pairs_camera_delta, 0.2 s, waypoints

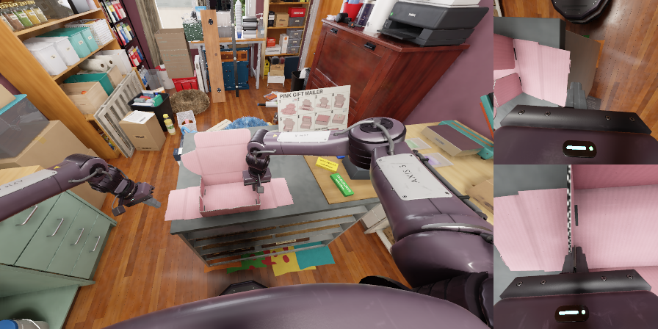R 39 106 749, -2 60 80, -99 13 -11, 3. L -370 165 677, 37 56 74, -91 37 17, 0. Base. Head -9 49. Camera 650, 0 -66 -75

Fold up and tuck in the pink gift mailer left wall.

R: position x=+0 y=+6 z=+5 rotation rx=-0.6 ry=+0.1 rz=-0.3 grip=+1 | L: position x=+9 y=+14 z=+37 rotation rx=-0.1 ry=+1.5 rz=+1.6 | base forward=+0 left=+0 turn_left=+0.0
